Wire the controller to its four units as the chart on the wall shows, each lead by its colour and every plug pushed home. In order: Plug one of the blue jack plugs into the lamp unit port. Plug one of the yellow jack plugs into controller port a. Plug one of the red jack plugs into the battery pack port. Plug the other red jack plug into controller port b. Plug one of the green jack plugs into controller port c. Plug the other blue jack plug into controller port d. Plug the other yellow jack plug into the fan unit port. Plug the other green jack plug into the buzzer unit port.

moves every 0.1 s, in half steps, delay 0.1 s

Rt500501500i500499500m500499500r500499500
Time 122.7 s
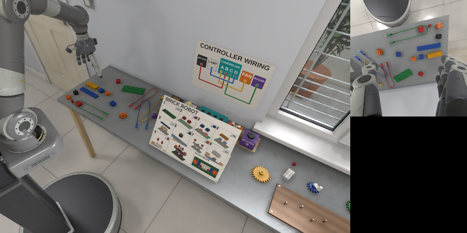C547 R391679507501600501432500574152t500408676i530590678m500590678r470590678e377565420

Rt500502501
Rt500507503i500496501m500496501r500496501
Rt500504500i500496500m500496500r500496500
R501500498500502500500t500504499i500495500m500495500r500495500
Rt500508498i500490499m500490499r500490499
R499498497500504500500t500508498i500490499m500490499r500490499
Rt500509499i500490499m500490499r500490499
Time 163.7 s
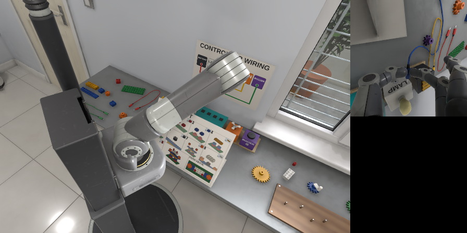C547 R516729468464586535435450558003t500485659i530596676m500512660r470600674e545592382

R529534476514482515500
R522534486507490509500
R513530498502496505500
R509522503
R507512505
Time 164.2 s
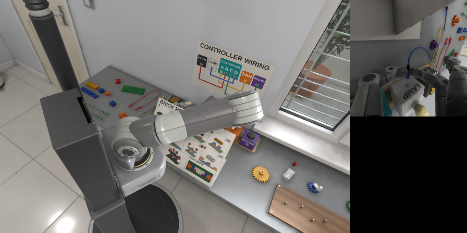C547 R522738465451579538435438545003t500485659i530595676m500512660r470595676e560614367

R504506506
R504502506
R503500503
R502500501
hold
hold
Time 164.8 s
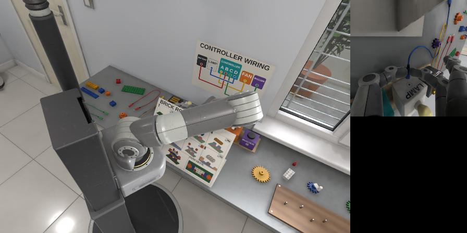C547 R523739466451579538435439545003t500485659i530595676m500512660r470595676e561616368

R497496503495492502500
R496492505492486506500
R498494506494490504500
R499498504497496501500
R501500504
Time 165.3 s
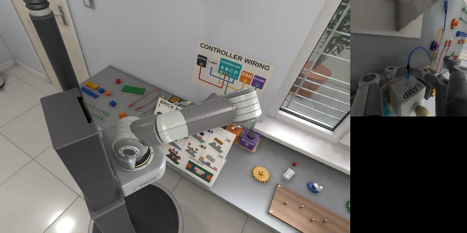C547 R523738467447579531434439543003t500485659i530595676m500512660r470595676e561617372

R502502505
R503502503
R501500503
R501498503
R501500503
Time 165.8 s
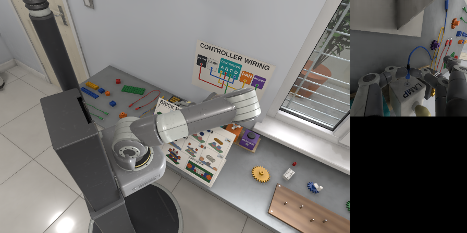C547 R523738468447579531434439543003t500485659i530595676m500512660r470595676e561617373

R502500501
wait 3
R502498501
hold
R503498503
R505500504
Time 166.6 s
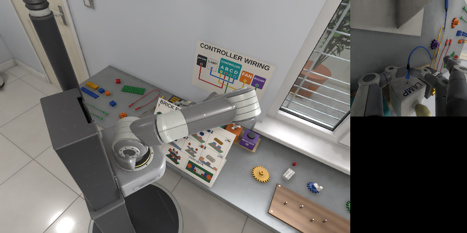C547 R524738468447579531434439543003t500485659i530595676m500512660r470595676e561617373

R503500503
R501500503
hold
R499500502
hold
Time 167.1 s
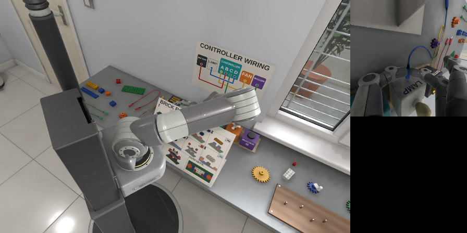C547 R524738469447579531434439543003t500485659i530595676m500512660r470595676e561617374

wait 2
R501498503
R502498505
R506498508
R507498511
R510498514
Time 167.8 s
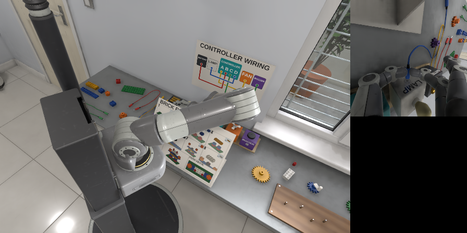C547 R525738470447579531434439543003t500485659i530595676m500512660r470595676e561618374

R510500514
R510500514
R511498512
hold
R506500508
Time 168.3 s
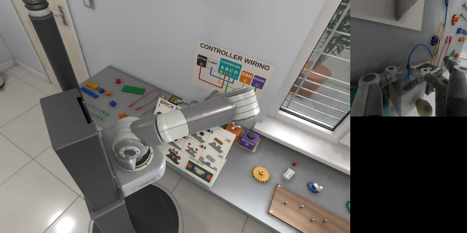C547 R526738471447579530434439543003t500485659i530595676m500512660r470595676e561619376

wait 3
R507500509
hold
R509500512
hold
R510500514
R509500512
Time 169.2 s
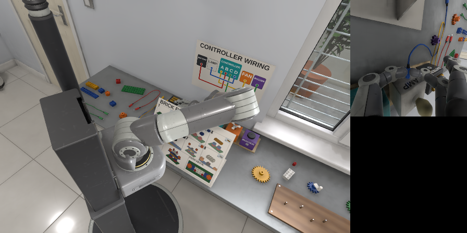C547 R526738472447579530434439543003t500485659i530595676m500512660r470595676e561619376

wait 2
R507500511
R506500508
R504500506
R501500503
R500500500
hold
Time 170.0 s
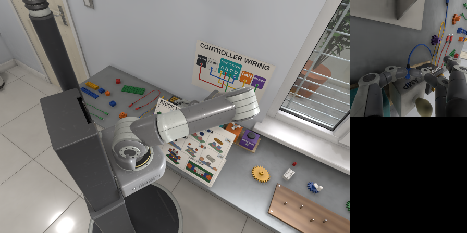C547 R526738472447579531434439543003t500485659i530595676m500512660r470595676e561618376

R498500499
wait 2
R500502500501500503500t500509494m500485491
R500502500503500503500t500501500m500499500
R500500500501500503500t500498500m500501500
Rt500497500m500503500
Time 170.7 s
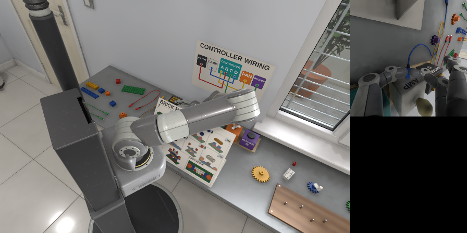C547 R526738472446578532435437543004t500485659i530595676m500512661r470595676e561620375

Rt500495500m500504500
Rt500492500i500508496m500508500r500509496
R501498498t500492499i500518490m500508499r500517491
R502494494t500495499i500520488r500517490
R505488491t500498499i500518488m500503500r500516489
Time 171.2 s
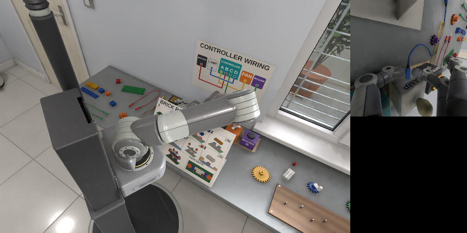C547 R526738472446578532435437543018t500478659i530603672m500519660r470603673e561620375

R508480488i500513490m500502500r500514489
R503468486499498497500i500509493r500511492
R494458487496496492500t500499500r500507494
R477452500492492487500m500501500
R459450520490490481500i500501499
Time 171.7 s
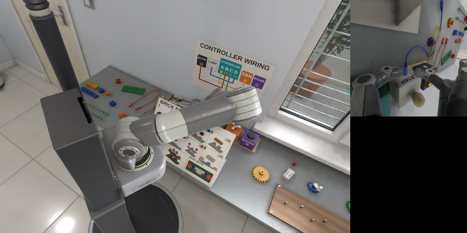C547 R527731468447580530433439542024t500475658i530624658m500522660r470624657e559612372

R437456546489488477500r500505496
R422466564488486474500r500505496
R424478577487488476500e430456609
R435486583489488477500
R440496585493488478500
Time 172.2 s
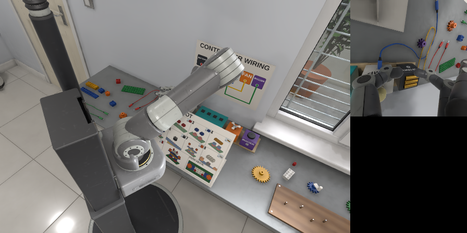C547 R510721481463591516418460540025t500475657i530625657m500523660r470624658e542594394

R443504590493488476500
R447512590493488476500
R453520592493490476500
R461528586495490477500
R470534574495488477500
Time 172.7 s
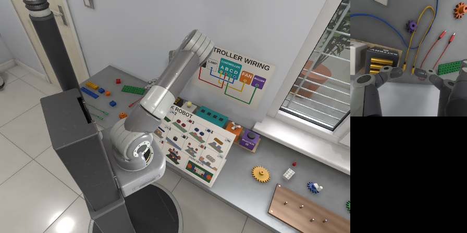C547 R496723505482598506407481532025t500475657i530625657m500523660r470625657e523596423

R480534557497490478500
R490532541498492482500
R495524526500494487500
R499516515501496492500
R500508506
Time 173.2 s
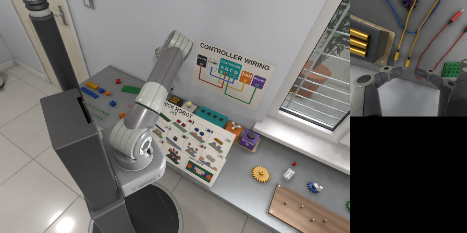C547 R491731520498600501403498524025t500475657i530625657m500523660r470625657e508605440

R500504500501500498500
hold
hold
hold
hold
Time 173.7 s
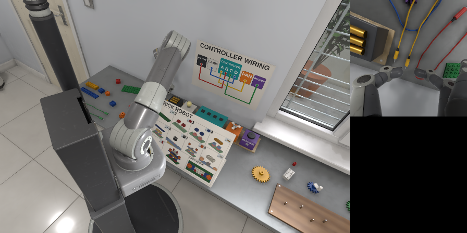C547 R491732521500600501403500524025t500475657i530625657m500523660r470625657e507606441

hold
R503500499
hold
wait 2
R500510500
R498522499
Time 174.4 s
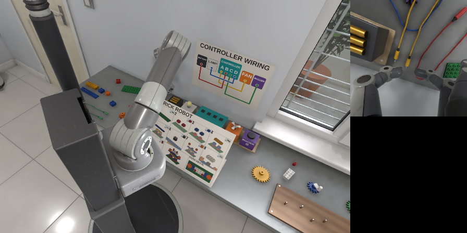C547 R491732521500600501403500524025t500475657i530625657m500523660r470625657e507606441

R498534499500498500500
R498540499
R499538497
R500532500
R500526500
